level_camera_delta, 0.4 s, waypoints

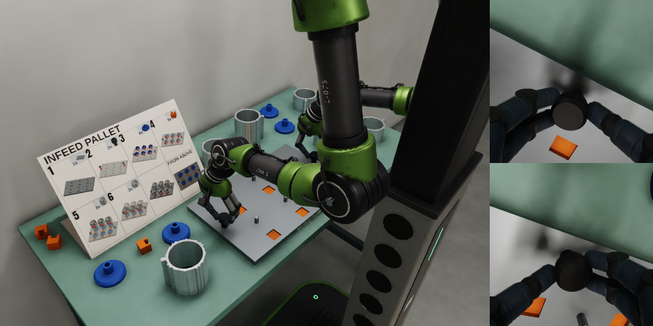R 229 802 1052, 16 99 -5, 94 -17 -31, 23, tips 0 -21 145, 12 20 146, -12 18 145. L -62 802 767, 16 98 -8, -89 18 42, 23, tips 0 21 144, 12 -19 146, -12 -20 146. Base. Camera 864, 0 62 78, 100 0 0

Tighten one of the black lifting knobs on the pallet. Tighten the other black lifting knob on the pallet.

R501499501501503499485t500512496i500491497m500493498 L500499500500503500485t500493498i500505499m500505499 B500500500
